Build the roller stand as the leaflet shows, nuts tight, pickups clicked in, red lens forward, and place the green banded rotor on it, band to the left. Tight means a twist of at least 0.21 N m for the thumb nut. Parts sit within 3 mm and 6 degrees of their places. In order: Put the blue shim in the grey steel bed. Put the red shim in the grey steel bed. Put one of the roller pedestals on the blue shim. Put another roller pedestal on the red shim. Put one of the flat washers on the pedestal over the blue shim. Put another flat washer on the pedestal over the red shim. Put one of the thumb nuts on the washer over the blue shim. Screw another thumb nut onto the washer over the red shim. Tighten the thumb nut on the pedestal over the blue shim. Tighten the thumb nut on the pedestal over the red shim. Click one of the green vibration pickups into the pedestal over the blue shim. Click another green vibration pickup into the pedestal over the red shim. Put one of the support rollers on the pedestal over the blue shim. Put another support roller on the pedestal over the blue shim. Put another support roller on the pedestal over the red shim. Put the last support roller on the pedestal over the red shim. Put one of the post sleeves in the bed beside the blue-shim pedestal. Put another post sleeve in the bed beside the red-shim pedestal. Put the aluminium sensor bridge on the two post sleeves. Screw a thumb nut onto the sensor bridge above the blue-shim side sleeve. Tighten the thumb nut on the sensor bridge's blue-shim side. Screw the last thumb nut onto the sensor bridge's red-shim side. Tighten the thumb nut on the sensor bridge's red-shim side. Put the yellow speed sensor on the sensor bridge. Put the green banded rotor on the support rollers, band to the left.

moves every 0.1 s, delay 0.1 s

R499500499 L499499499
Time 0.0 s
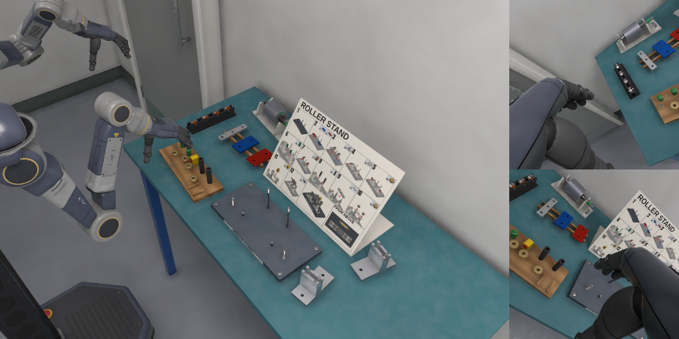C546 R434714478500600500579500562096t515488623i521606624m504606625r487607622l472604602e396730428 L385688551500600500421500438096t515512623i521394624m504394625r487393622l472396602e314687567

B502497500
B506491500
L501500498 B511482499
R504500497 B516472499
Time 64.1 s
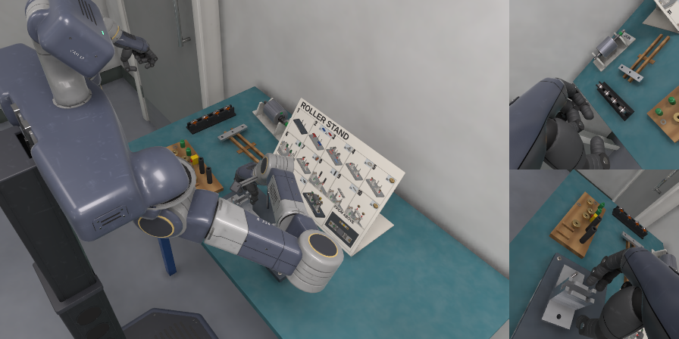C546 R494744461499600503454497589041t515519624i523574626m506575625r490540566l478539560e522682362 L405708561500600500404500471013t517473606i517433607m506457574r490460566l479461560e340700505

R528477456499517501500e485480447 L510530481500519500500
R528477457499518501500 L511531482500519500500
R527477458499518500500 L511531482500520500500
R527477458499517500500 L510531482500520500500
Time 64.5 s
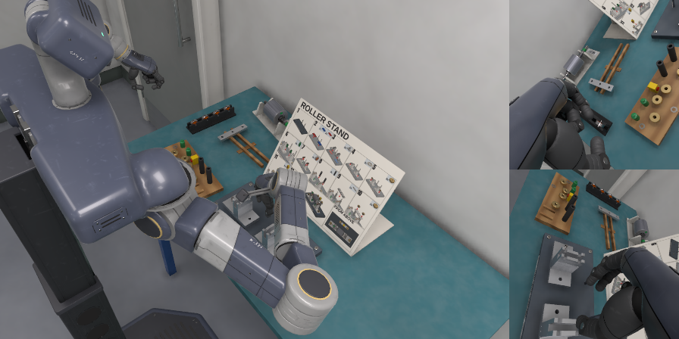C546 R506734442499600503479497598041t515519624i523574626m506575625r490540566l478539560e513674339 L410722553500600500400500500013t517473606i517433607m506457574r490460566l479461560e344706502

R527477457499517500500e468482458 L510531482500519500500
R527477457499517500500e467480463 L510531481500519500500
R527477457499517500500e465483467 L511531481500519500500
R527477457499518500500e465485473 L511531482500519500500
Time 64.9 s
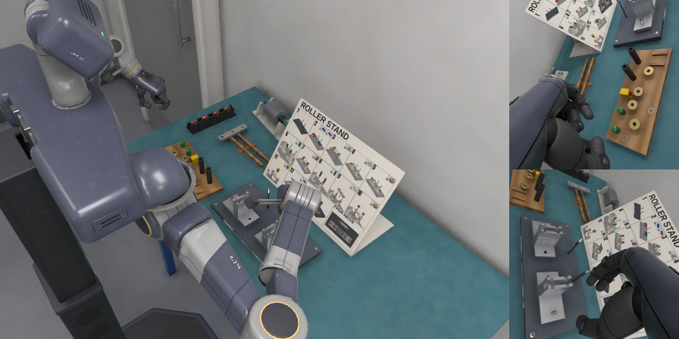C546 R519722421500600502509498600041t515519624i523574626m506575625r490540566l478539560e498667322 L416738544500600500405500532013t517473606i517433607m506457574r490460566l479461560e348711500

R528477458499518500500e467486478 L510531482500519500500
R528478458499517500500e468487481 L510531482500519500500
R528478457499517500500e471487486 L510531482500519500500
R527477457499518500500e472487487 L511531482500519500500
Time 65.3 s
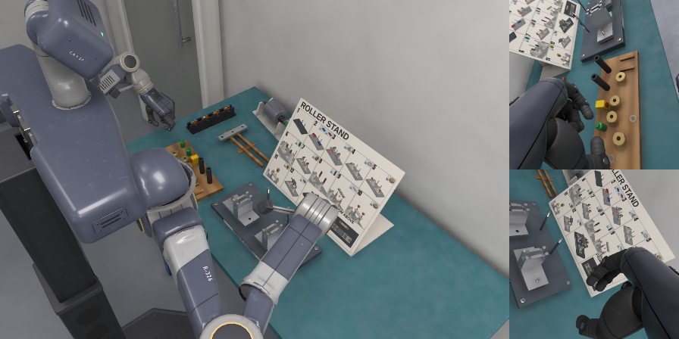C546 R531712402500600501535499594041t515519624i523574626m506575625r490540566l478539560e483661313 L420751536500600500419500558013t517473606i517433607m506457574r490460566l479461560e351714499

R526478459500517500500e475488490 L510530483501518500500
R521481467500514500500e484498494 L508525486500515500500
R516485474499511500500e494532500 L506519489500512500500
R514488477499509500500e499542503 L505516490500510500500
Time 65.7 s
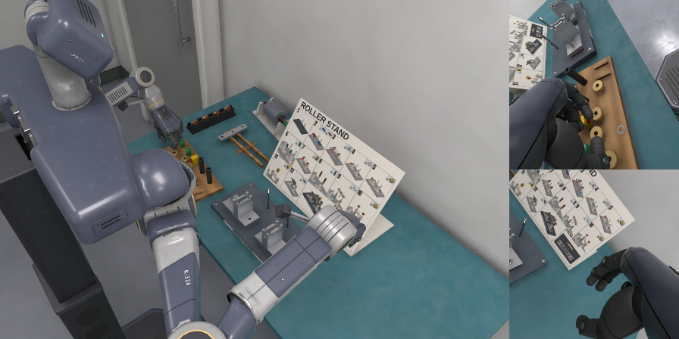C546 R540705389500600501553499585041t515519624i523574626m506575625r490540566l478539560e475664310 L424762531500600500433500574013t517473606i517433607m506457574r490460566l479461560e355716501

R516488475499510500500e500532504 L504517491500509500500
R521482467499514500500e501521504 L503519493500507500500
R524478461499516500500e504519505 L501518496
R525478460499517500500e509518507 L500510498500501500500
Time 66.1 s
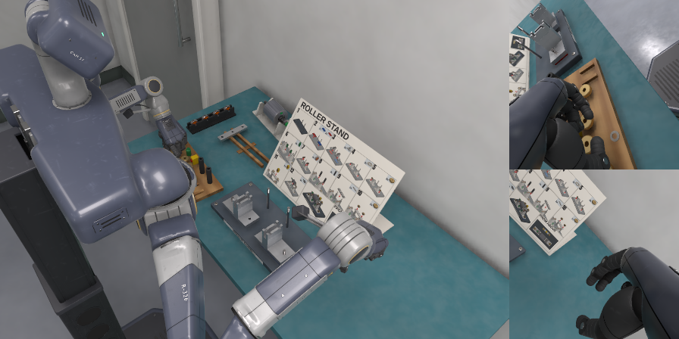C546 R549698376500600500567500574041t515519624i523574626m506575625r490540566l478539560e475676312 L425769528500600500439500579013t517473606i517433607m506457574r490460566l479461560e357717501

R523480464499515500500e512515508
R517485472499512500500e512511508 L499499500
R511490482499508500500e509508506
R505495492
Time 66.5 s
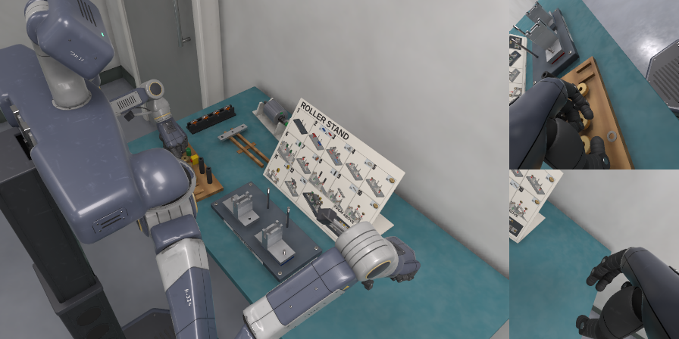C546 R557692364499600500580500560041t515519624i523574626m506575625r490540566l478539560e480681315 L425770528500600500440500580013t517473606i517433607m506457574r490460566l479461560e357717501

hold
hold
hold
hold
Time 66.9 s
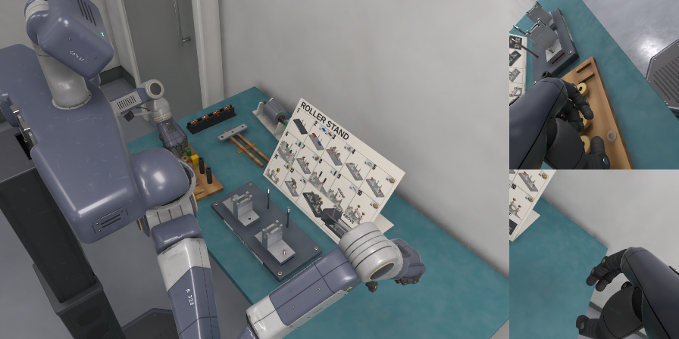C546 R557691363500600500580501560041t515519624i523574626m506575625r490540566l478539560e480681316 L425770528500600500439500580013t517473606i517433607m506457574r490460566l479461560e357717501

hold
R498499501 L499500501
hold
R498500501
R498500500
hold
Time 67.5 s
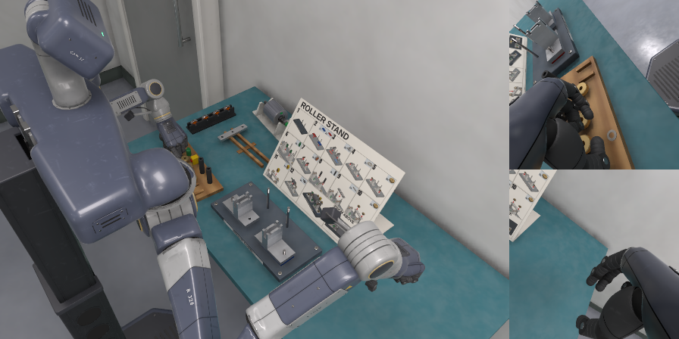C546 R557691364500600499580501560041t515519624i523574626m506575625r490540566l478539560e480681316 L425770529500600500439500580013t517473606i517433607m506457574r490460566l479461560e357717501

L499501500
L499507500500500499500
L499513500
L499518500
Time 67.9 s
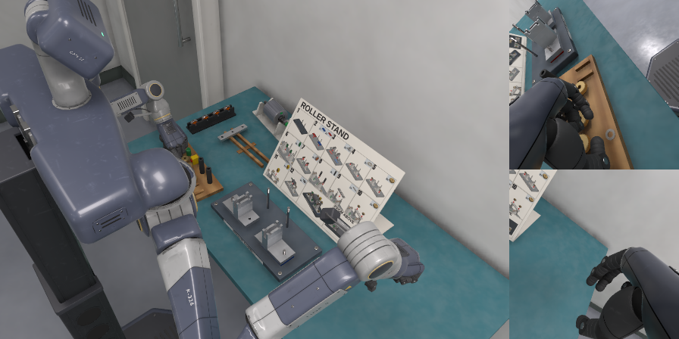C546 R557691364500600500580501560041t515519624i523574626m506575625r490540566l478539560e480681316 L425773529500600500439500580013t517473606i517433607m506457574r490460566l479461560e358718500

L499520500
L499518500
L499513500e501501501
L499507499
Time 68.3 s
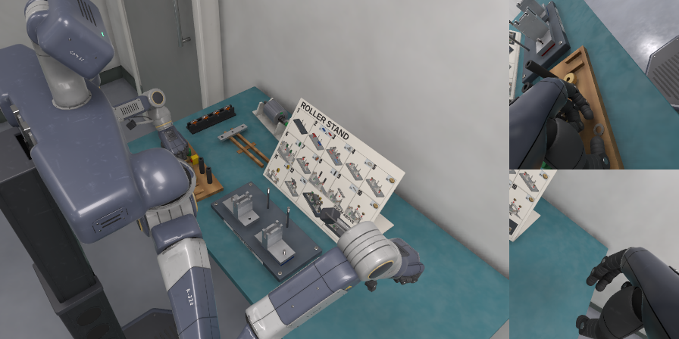C546 R557692364500600499580501560041t515519624i523574626m506575625r490540566l478539560e480681316 L425781529500600500439500580013t517473606i517433607m506457574r490460566l479461560e359719500

hold
hold
Lt501498500i500501501
Lt501495500i501504501
hold
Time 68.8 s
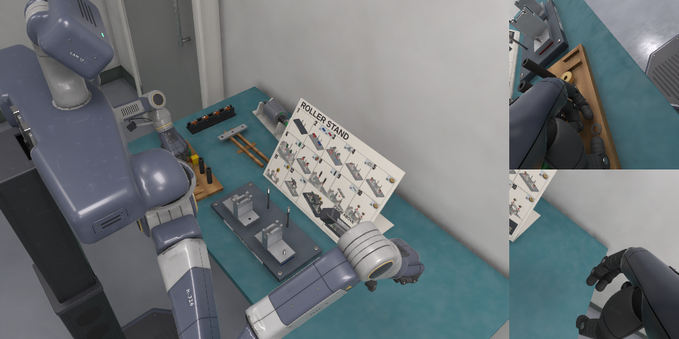C546 R557691363500600500580501560041t515519624i523574626m506575625r490540566l478539560e480681316 L426781528501600500439500580011t517472606i518434608m506457574r490460566l479461560e359719500

Li500505500
Lt500498500i500505500
Li500505500
Lt500498500i501505500
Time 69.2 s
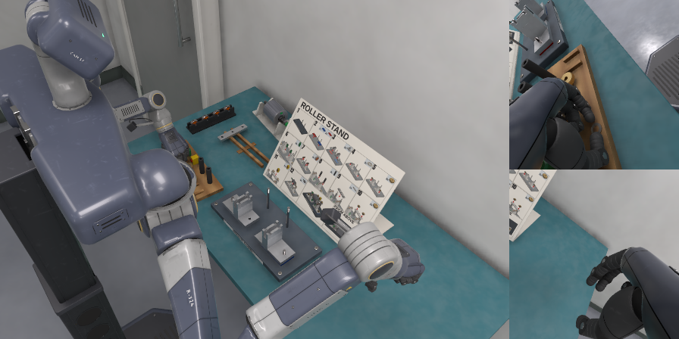C546 R557692363500600500580501560041t515519624i523574626m506575625r490540566l478539560e480681316 L426781528500600500439500580005t518468606i518439608m506457574r490460566l479461560e359719500

Lt500497500i501505500
Lt500497500i501505500
Lt500501499i500501499l500500499
Lt500498498i500503498m500500498r500500498l500500498
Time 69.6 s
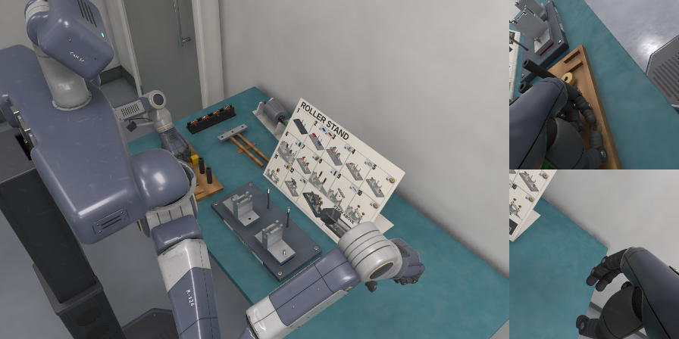C546 R557692363500600500580501560041t515519624i523574626m506575625r490540566l478539560e481681316 L426781528500600500439500580003t518467607i519441608m506457574r490460566l479461560e359719500

Lm500500497r500500497l501500497
Lt500496498i500504499m500500497r500500497
Lm500500497r500500497l501499497
Lm500500497r500500497
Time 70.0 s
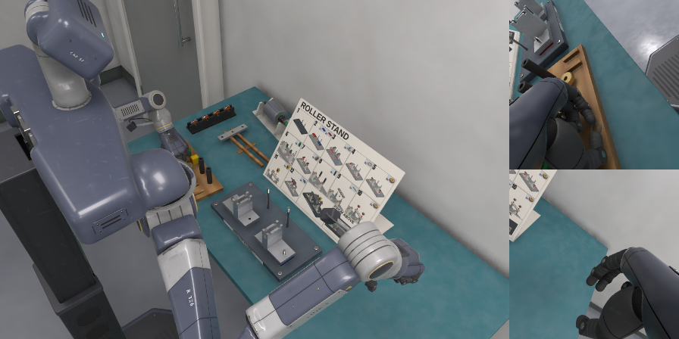C546 R557692363500600500580501560041t515519624i523574626m506575625r490540566l478539560e481681316 L426781528500600500439500580003t517467606i518441608m506457570r490460562l479460556e359719500

Lm500500497r500500497l500500498
Lm500500497r500500497l500500498
L498498501
L498495501m500499498r500499498l500499498
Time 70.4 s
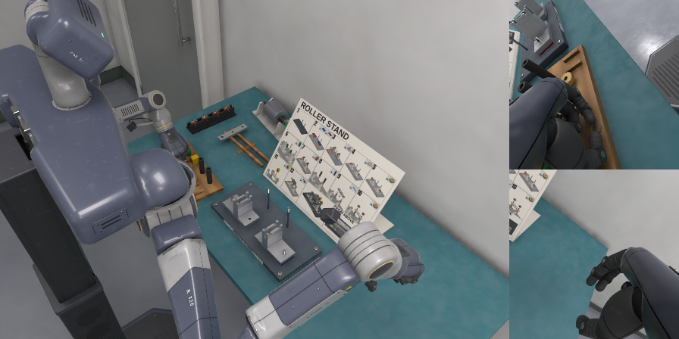C546 R557692363500600500580501560041t515519624i523574626m506575625r490540566l478539560e481681316 L425780528500600500440500580001t517466606i518442607m506457567r490460559l479460554e359719500

L499492500t501497499i501504498m500499498
L499490500i500502499l500499499
L499490500t500498502i500503502m500500509r500501508l500502507
L499491499t500498502i500503502
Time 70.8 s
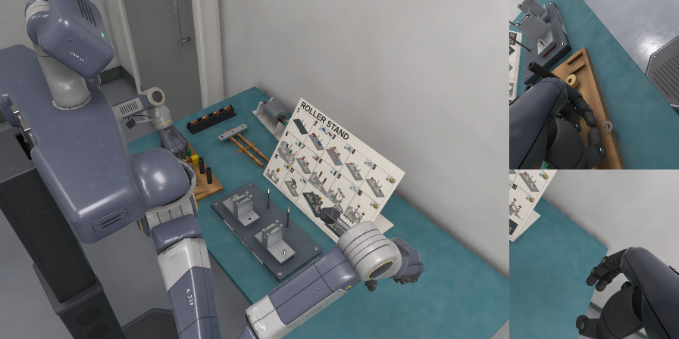C546 R557691364500600500580501560041t515519624i523574626m506575625r490540566l478539560e480681316 L425776529500600500439500580000t518462606i519447608m506457570r491460563l479461556e358718500

L499491499t499497501i500503501
L499491500t499496500
L499494500t500496500
Lt501499499i501503498m500500499r500499499l500499499
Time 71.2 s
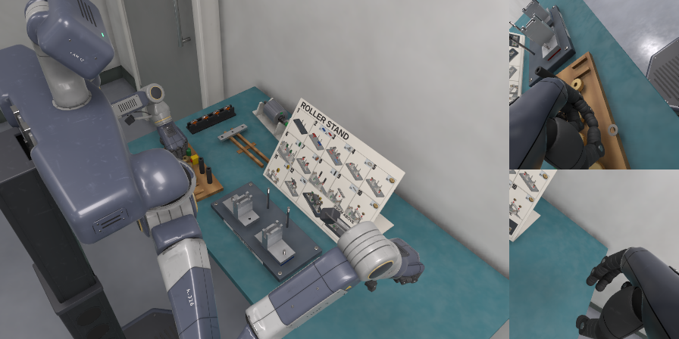C546 R557691364500600500580501560041t515519624i523574626m506575625r490540566l478539560e480681316 L425773529500600500439500580000t517459607i519447609m506456574r490460566l478461560e358718500

Lt501497498i501506497m500500497r500500497l501499498
Ll501499497
Lm500500498r500500498
L499497500t500499498i500501498
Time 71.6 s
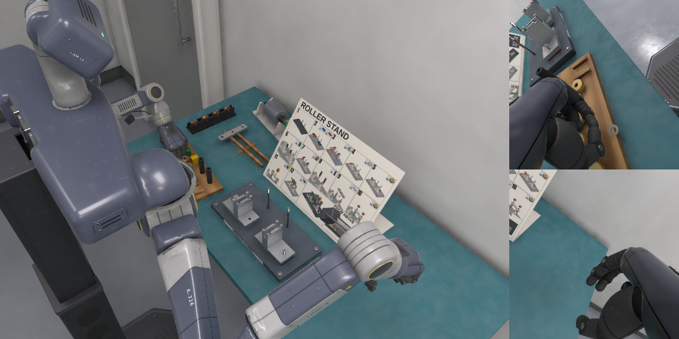C546 R557691364500600500580501560041t515519624i523574626m506575625r490540566l478539560e480681316 L425773529500600500439500580000t518460606i519449608m506456571r491460563l479460557e358718500

L499494500t500505501i499493500m500500501r500500501l500500501
L499491500t500511500i498486500m500500502r500500502l500500502
L500491500t500512501i498486500m500500502
L499494500t500509501m500500502r499500502l500500502
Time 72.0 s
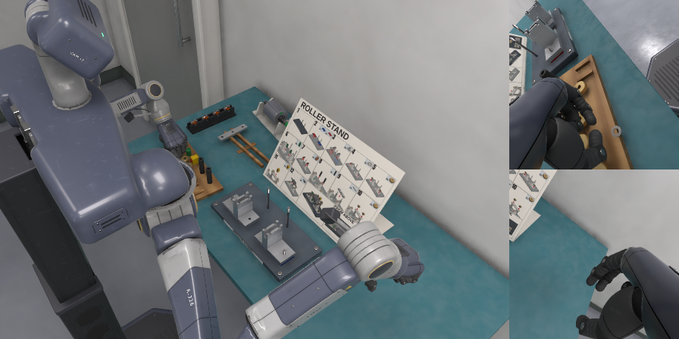C546 R557691364500600500580501560041t515519624i523574626m506575625r490540566l478539560e480681316 L426770529500600500439500580010t517471607i518435607m506456573r491460565l479460558e357717501

Lt500504500l500501501
Lm500500501r500500501
hold
hold
L497505497500504500500
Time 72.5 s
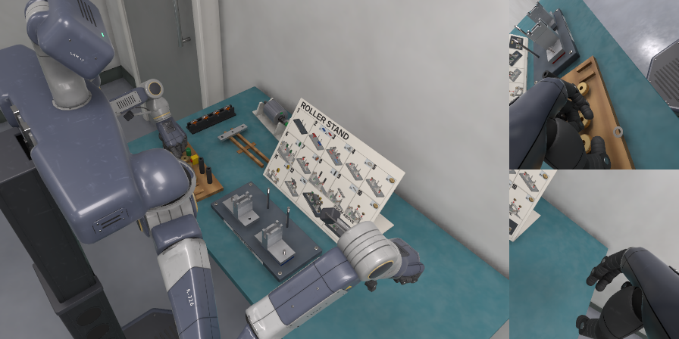C546 R557691364500600500580501560041t515519624i523574626m506575625r490540566l478539560e480681316 L425770529500600500439500580013t518473606i517433607m506456574r490460566l479461559e357717501

L494511495500507500500
L494517496500506500500
L495521497500504500500
L497520498e502500501
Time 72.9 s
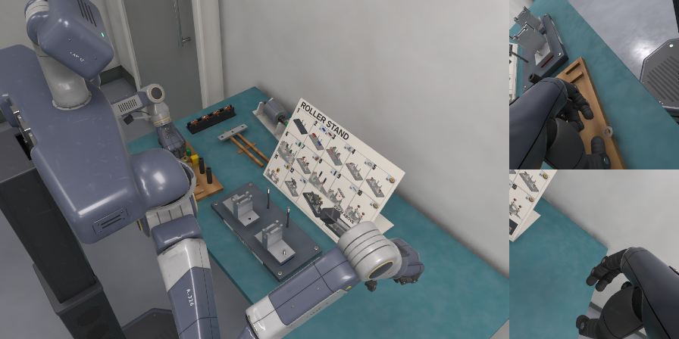C546 R557691364500600500580501560041t515519624i523574626m506575625r490540566l478539560e480681316 L423778527500600500447500585013t518473606i517433607m506456574r490460566l479461559e358718500

L499516500
L499508500
L499502500
Li500499501
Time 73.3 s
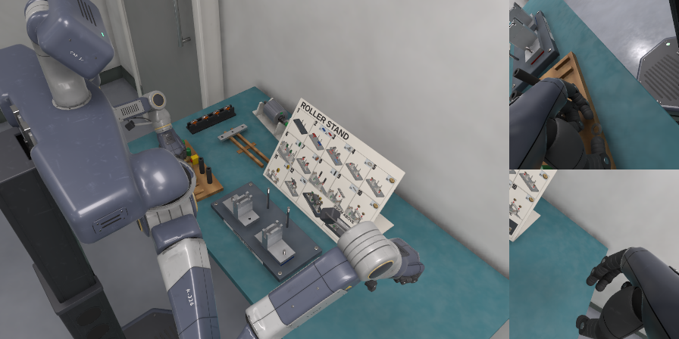C546 R557692363500600500580501560041t515519624i523574626m506575625r490540566l478539560e480681316 L423781527500600500447500585013t518473606i517433607m506456574r490460566l479461559e358718501

hold
Lt500496500i500503501
Lt500495500i500504500
L499501500i500505500
Lt500497500i501505500
Li501505500
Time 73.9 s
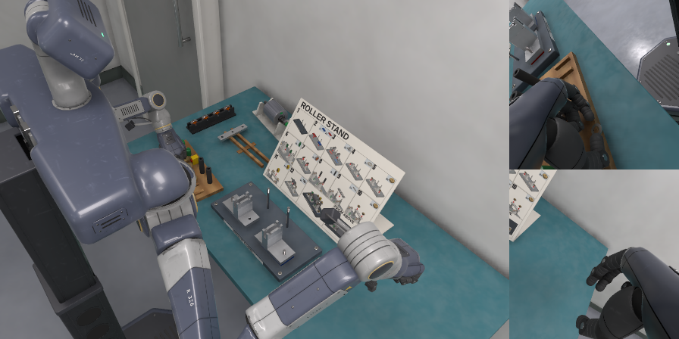C546 R557692363500600500580501560041t515519624i523574626m506575625r490540566l478539560e480681316 L424781527500600500447500585007t518469606i518437608m506456574r490460566l479461559e358718501

Lt500498500
Lt500498500i500505500
Lt500497500i500505500
Lt500497500
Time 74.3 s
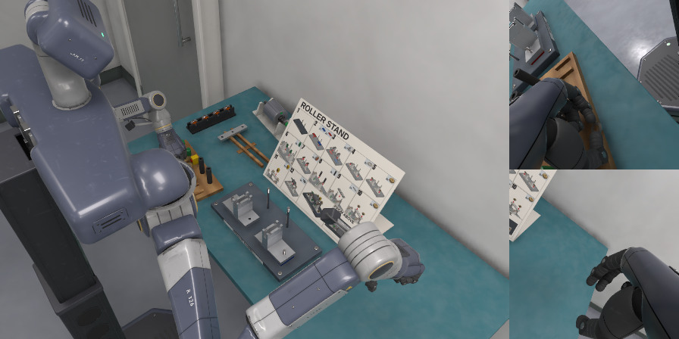C546 R557692363500600500580501560041t515519624i523574626m506575625r490540566l478539560e480681316 L424781527500600500447500585003t517466607i518441608m506456574r490460566l479461559e358718501

Lt500500499i500501499
Lt501498498i501503498m500500498r500500498l500499498
Lm500500497r500500497l501500497
Lt501497499i501504499m500500497r500500497l501500497
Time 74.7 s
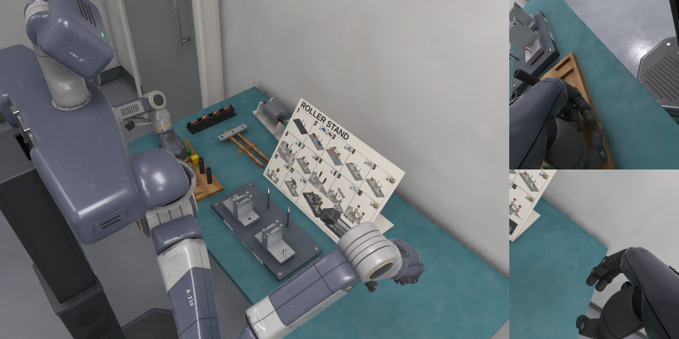C546 R557692363500600500580501560041t515519624i523574626m506575625r490540566l478539560e480681316 L424781527500600500447500585003t518466606i519441607m506456572r490460564l479461558e358718501

Lt500497499m500500497r500500497l501500498
Lm500500497r500500497l500500498
Lt500496498m500500497r500500497l500500498
Lm500500497r500500497l500500498
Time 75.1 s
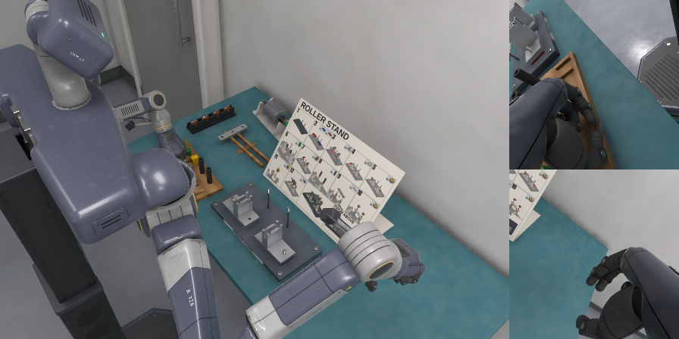C546 R557692363500600500580501560041t515519624i523574626m506575625r490540566l478539560e480681316 L424781527500600500447500585003t518466606i519441608m506456569r491460561l479461555e358718501

hold
Lm500500497r499499498l500499499
L498497500
L498494500
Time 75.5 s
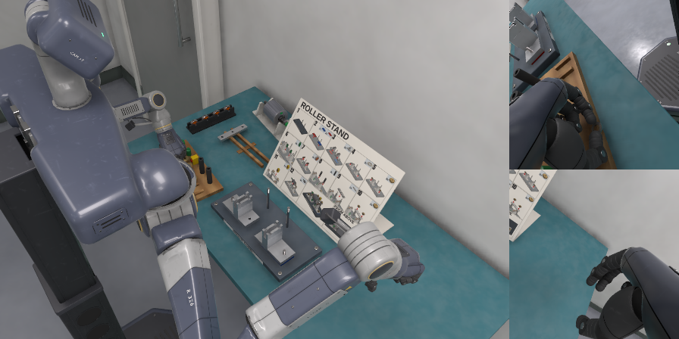C546 R557692363500600500580501560041t515519624i523574626m506575625r490540566l478539560e480681316 L424781527500600500447500585003t518466606i519441608m506456565r490460558l479460553e358718500

L499492500i500504498m500499499r500498499l500499499
L499491500
L499490500
L499490500t500498499m500500501
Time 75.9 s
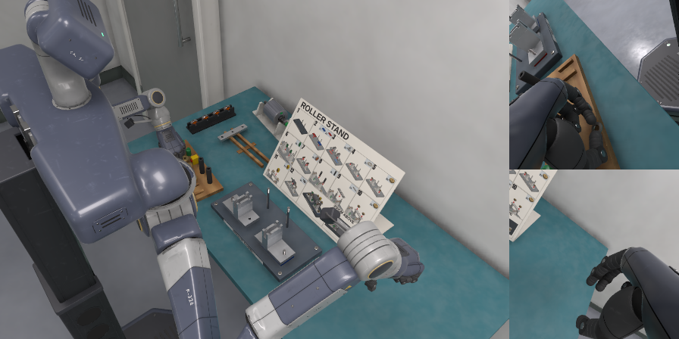C546 R557691364500600500580501560041t515519624i523574626m506575625r490540566l478539560e480681316 L423777527500600500447500585003t518466606i518441608m506455564r490458557l478459552e357717501

L499491500i500503498m500501502r500500501l501500501
L499492500m500501503r500501502l501501502
hold
Lm500500502r500500502
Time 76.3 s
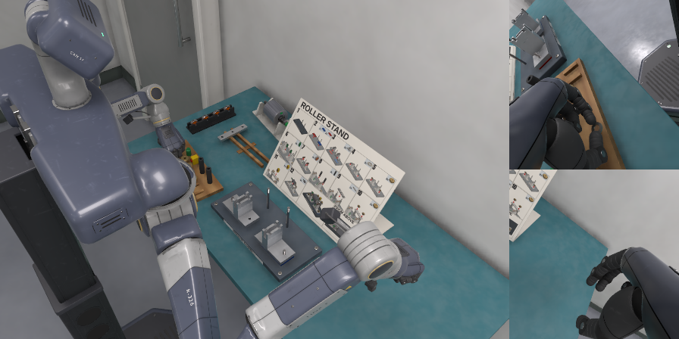C546 R557691364500600500580501560041t515519624i523574626m506575625r490540566l478539560e480681316 L423774527500600500447500585003t518467606i518442608m506456566r490459559l479460554e357717501

hold
hold
L502491497
L505480494500499500500
L509468490501497500500
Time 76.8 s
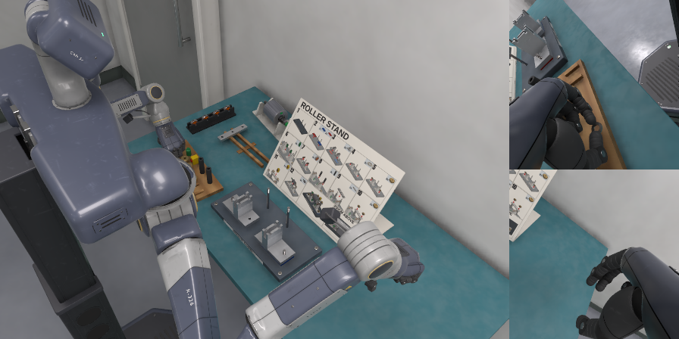C546 R557691364500600499580501560041t515519624i523574626m506575625r490540566l478539560e480681316 L425769526500600500446500584003t518467606i518442608m507456568r490458560l479460554e357717501

L514461484501495500500
L522462476500493500500e502501500
L529470470500492500500e506504499
L534482465501491500500e512510494
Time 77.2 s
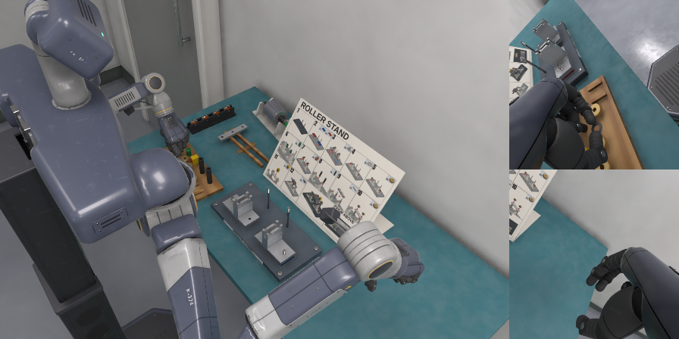C546 R557691363500600499580501560041t515519624i523574626m506575625r490540566l478539560e480681316 L434754516500600501438499579003t518467606i518442608m507456568r490458560l479460554e357717500

L537492462501489500500e516514490
L538497460501489500500e518514489
L538499460501489499500e520514490
L538500461501489499500e522513490
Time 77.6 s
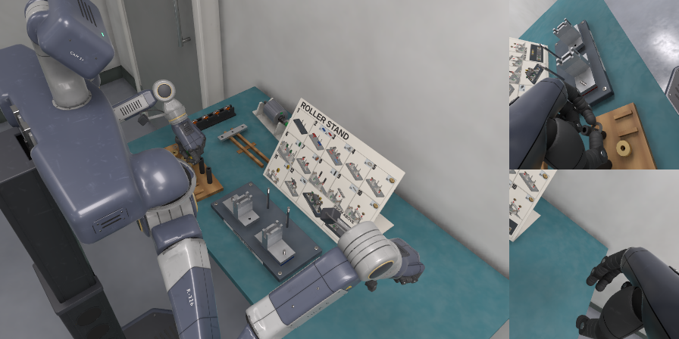C546 R557692363500600499580501560041t515519624i523574626m506575625r490540566l478539560e480681316 L451752499499600503427497568003t518467606i518442608m507456568r490458560l479460554e365723496

L538500461501489500500
L538500461501489500500
L538500461501488499500t500497499r500500499
L538499461501488499500i501504498m500500499
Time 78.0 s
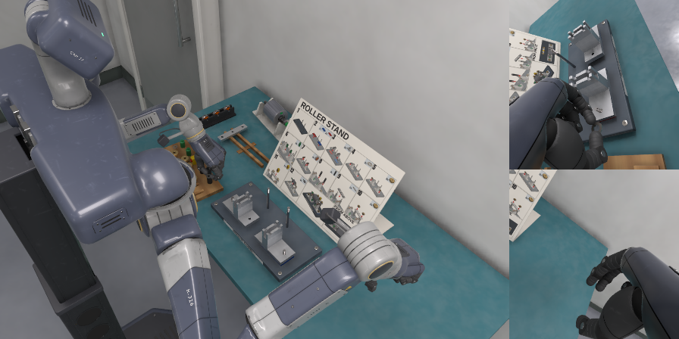C546 R557692363500600499580501560041t515519624i523574626m506575625r490540566l478539560e480681316 L468752482498600504416496554003t518467606i518442608m507456568r490458560l479460554e377728493

L538499461501489499500t500496498m500499498r500500498l500499499
L538500462501489500500
L538501462501489500500m500499498r500499498l500499499
L539500462501489499500l500500499
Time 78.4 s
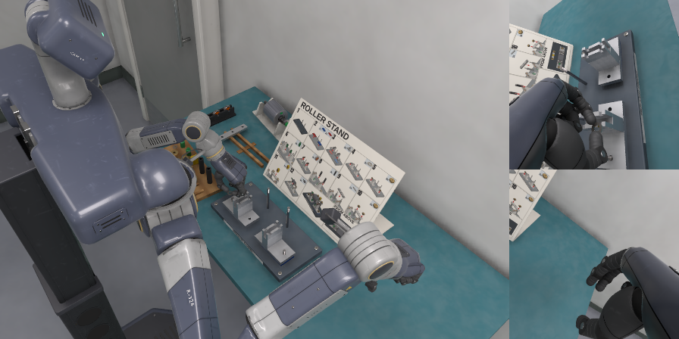C546 R557692363500600500580501560041t515519624i523574626m506575625r490540566l478539560e480681316 L482752467496600505409495542003t517467607i519442608m507455566r490458558l478459553e395728495

L539500462501488499500e552488508
L539499462501488499500e555485503
L539499462502489499500e555484494
L538501462501489499500e553483485
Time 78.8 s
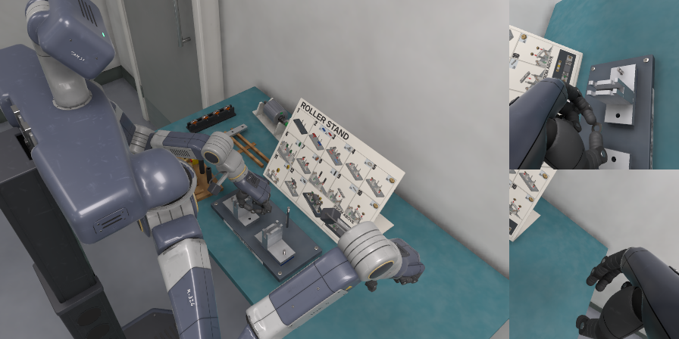C546 R557692363500600499580501560041t515519624i523574626m506575625r490540566l478539560e480681316 L500752450495600506404494526003t517467607i519442608m507455565r490458557l478459552e418722496

L537506463501489499500e548482479
L532517468501490499500e537486476
L525527476501492499500
L514528487
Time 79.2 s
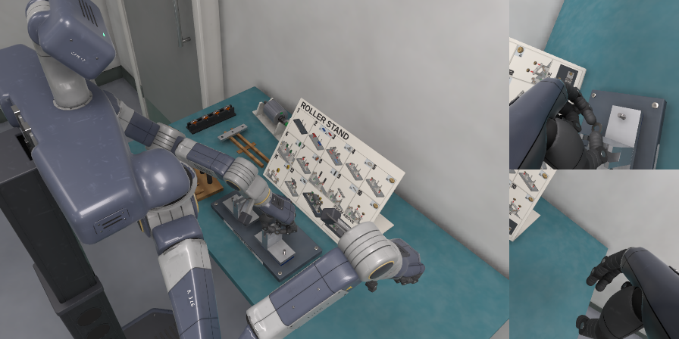C546 R557692363500600500580501560041t515519624i523574626m506575625r490540566l478539560e480681315 L516760433494600508401493510003t517467607i519442608m507455565r490458557l478459552e435716486

L505522497
L500513502
hold
hold
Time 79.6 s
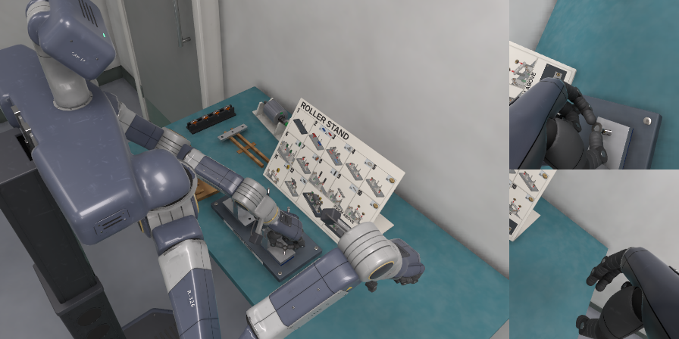C546 R557691363500600500580501560041t515519624i523574626m506575625r490540566l478539560e480681315 L517766432494600508401494509003t517467607i519442608m507455565r490458557l478459552e435717484

hold
L499501501499499499500
L499504502
L498505502
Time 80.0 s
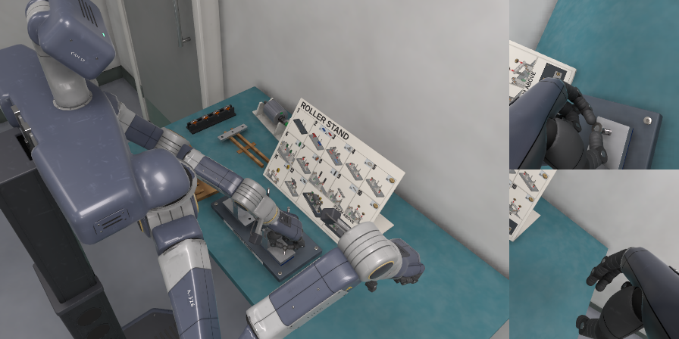C546 R557692363500600500580501560041t515519624i523574626m506575625r490540566l478539560e480681315 L517767433495600507400495508003t517467607i519442608m507455565r490458557l478459552e434718484

L498504501
L499502500
hold
hold
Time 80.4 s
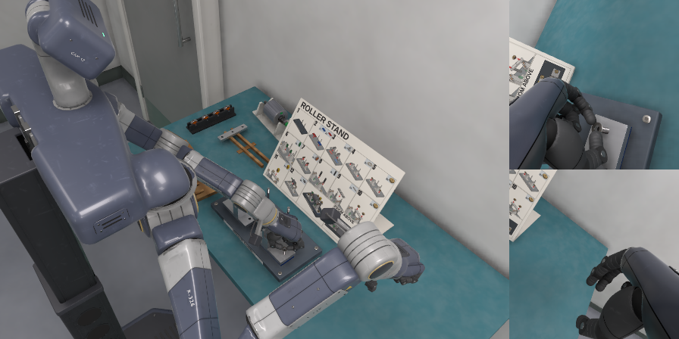C546 R557692363500600500580501560041t515519624i523574626m506575625r490540566l478539560e480681315 L517768433495600507400495508003t517467607i519442608m507455565r490458557l478459552e434718484

hold
hold
hold
L498499501
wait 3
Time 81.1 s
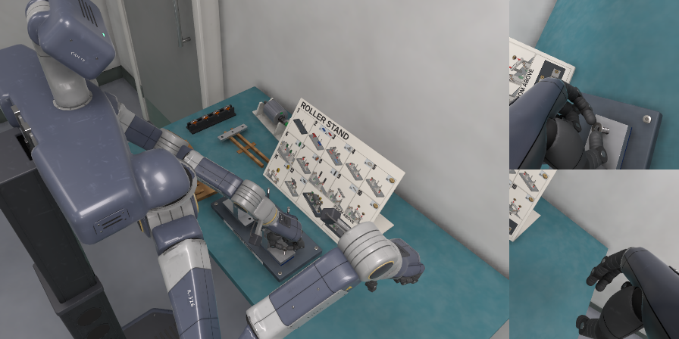C546 R557692363500600500580501560041t515519624i523574626m506575625r490540566l478539560e480681315 L517768433495600507400495508003t517467607i519442608m507455565r490458557l478459552e433718484

L498500500500500501500
L498501500
hold
hold
L498499500
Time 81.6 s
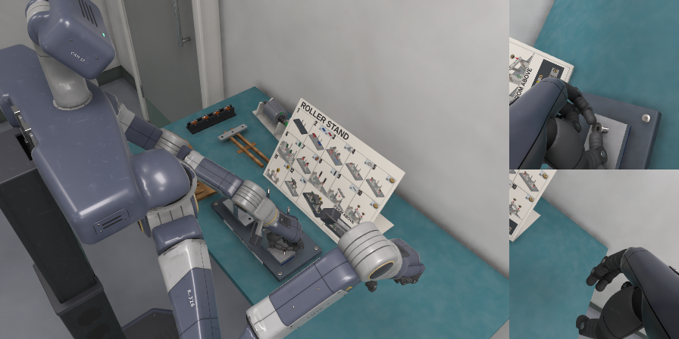C546 R557692363500600500580501560041t515519624i523574626m506575625r490540566l478539560e480681315 L517769433494600507401494508003t517467607i519442608m507455565r490458557l478459552e434718484

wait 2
L499501500
L499502500
L499503500
L498503500
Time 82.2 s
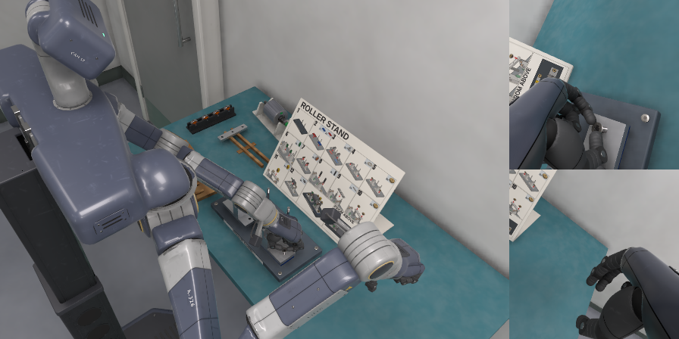C546 R557692363500600500580501560041t515519624i523574626m506575625r490540566l478539560e480681315 L517770433494600507401494508003t517467607i519442608m507455565r490458557l478459552e434718484

hold
hold
hold
L499503500
L499507501
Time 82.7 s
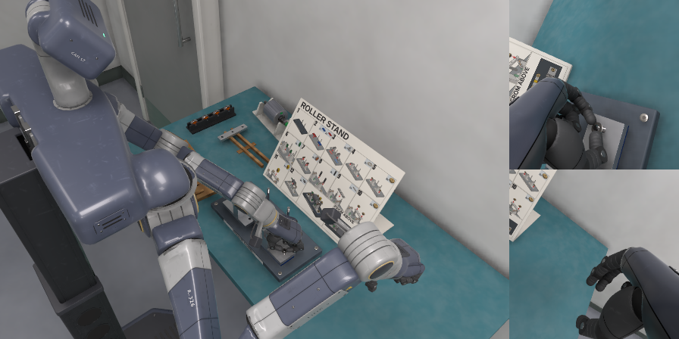C546 R557692363500600500580501560041t515519624i523574626m506575625r490540566l478539560e480681315 L517771433494600507401494508003t517467606i519442608m507455565r490458557l478459552e433718484

L499508501
L499507500
hold
hold
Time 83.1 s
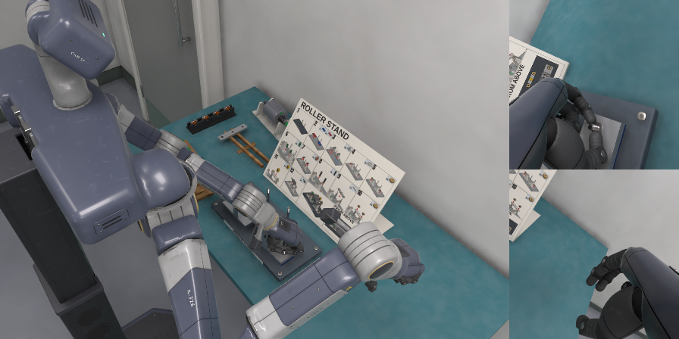C546 R557692363500600500580501560041t515519624i523574626m506575625r490540566l478539560e480681315 L517774433494600507401494508003t517467606i519442608m507455565r490458557l478459552e433719483

L498499500
hold
Lt501497499i500503499
Lt500499500i500501500
Lt500501500i500499500
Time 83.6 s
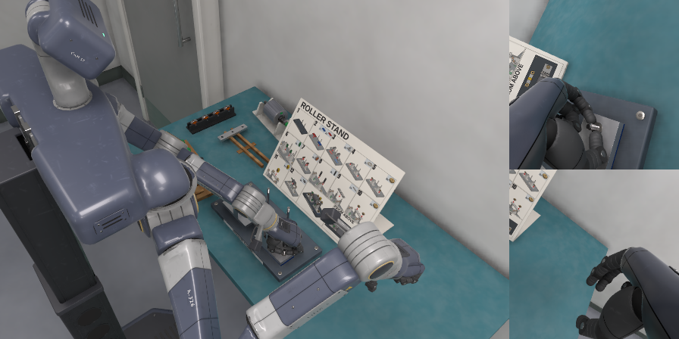C546 R557692363500600500580501560041t515519624i523574626m506575625r490540566l478539560e480681315 L517774433494600507401494508003t518467607i518442608m507455565r490458557l478459552e433719483

Lt500503500i500498500
Lt500504500i500496500
Lt500506501i499492500m500501504r500500502l500500502
Lt500504500m500501506r500500504l500500503
